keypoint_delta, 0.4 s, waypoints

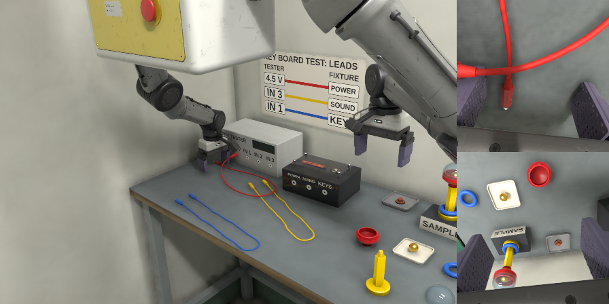R 324 405 892, 0 100 0, -69 0 72, 94. L -94 639 1409, -3 100 4, -77 0 -64, 91. Camera 655, -3 39 92, 100 7 0

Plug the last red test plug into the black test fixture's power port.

R500500500 L499505501500501500500501500
